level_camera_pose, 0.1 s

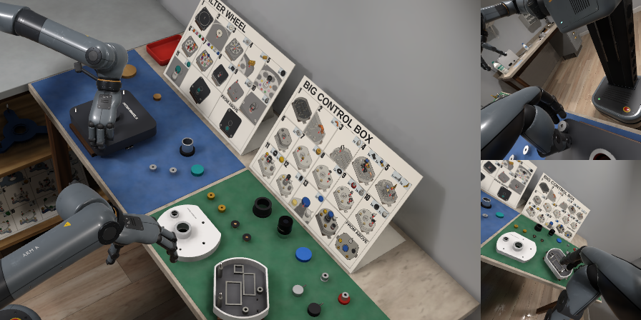R -115 1106 811, 0 100 0, 94 0 35, 96, tips 17 -13 122, 29 106 123, 6 107 125, -18 107 121. L -274 1253 1286, 0 100 1, 7 0 100, 28, tips 16 -25 123, 26 -69 124, 6 -69 125, -13 -40 67. Base. Camera 2180, 6 71 70, 100 -8 0
R471777453500600500594500535096t500500500i500500500m500500500r500500500 L432813572500600501507500600028t500500500i500500500m500500500r500500500 B500500500

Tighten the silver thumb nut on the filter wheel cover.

L431813571500600500464500593028i500501500
